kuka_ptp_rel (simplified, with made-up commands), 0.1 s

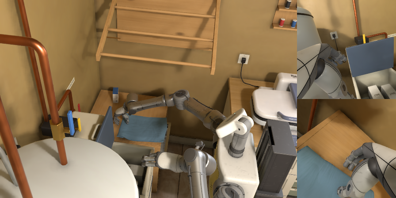R joints 53 65 -66 64 77 -46 13, 718 -582 33, -18 -7 -98, 98 -1 -18, 51, tips 13 17 134, 25 84 135, 7 85 135, -11 85 131. L joints 110 96 -48 135 -83 76 -92, 388 166 555, 34 -40 -85, -94 -12 -32, 104, tips 9 10 133, 25 -112 135, 6 -113 135, -11 -113 131. Torso joints 449. Camera 329 1039 1595, 10 -77 -63, -99 -16 4

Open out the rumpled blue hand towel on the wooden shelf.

R: PTP_REL {A1 -0.02, A2 -0.05, A3 -0.01, A4 -0.03, A5 -0.05, A6 0.04, A7 0.04}
R: GRIP(51.6)
